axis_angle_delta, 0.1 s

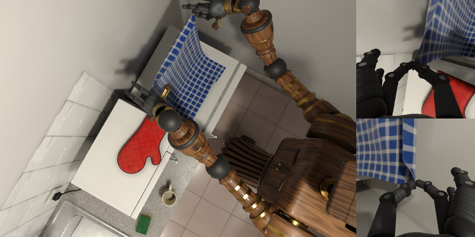R 805 -413 472, 78 22 -58, 56 15 81, 0, tips 0 -9 145, 23 78 145, 0 7 147, -23 77 145. L 806 15 493, 61 -22 -76, -79 -8 -61, 0, tips 0 4 144, 23 -77 145, 0 -6 148, -23 -78 145. Camera 616 99 1385, 4 -8 -100, -88 -48 0

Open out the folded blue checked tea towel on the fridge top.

right position: -4.1 0.2 4.2; rotation: 0.20 -0.40 0.89 2.2; gripper: 0.0; thumb: 0.0 3.2 -2.2; index: 0.0 0.0 0.0; middle: 0.0 -4.6 -3.8; ring: 0.0 0.1 0.0
left position: -4.1 0.2 4.1; rotation: -0.93 0.09 -0.35 5.8; thumb: 0.0 -2.9 -2.0; index: 0.0 0.0 0.0; middle: 0.0 4.7 -4.0; ring: 0.0 0.0 0.0
